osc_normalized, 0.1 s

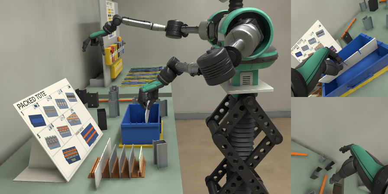R 727 -349 331, 20 -2 -98, 97 -9 21, 96, tips 15 -12 123, 23 106 124, 6 106 125, -10 40 66, -21 39 59. L 405 122 132, 13 -2 -99, -99 11 -13, 0, tips 15 -41 123, 23 -54 125, 6 -52 125, -10 -43 56, -22 -42 51. Base. Camera 329 1396 507, 6 -97 -25, -100 -5 -4

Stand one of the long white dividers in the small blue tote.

[0.000, 0.000, 0.000, 0.000, 0.000, 0.000, -1.00, 0.000, 0.000, 0.000, 0.000, 0.000, 0.000, 0.000, 0.000, 0.000, 0.000, 0.000, 0.000, 0.000, 0.000, 0.000, 0.000, 0.000, 0.000, 0.000, 0.000, 0.000, 1.00, 0.000, 0.000, 0.000, 0.000, 0.000, 0.000, 0.000, 0.000, 0.000, 0.000, 0.000, 0.000, 0.000, 0.000, 0.000, 0.000, 0.000, 0.000]
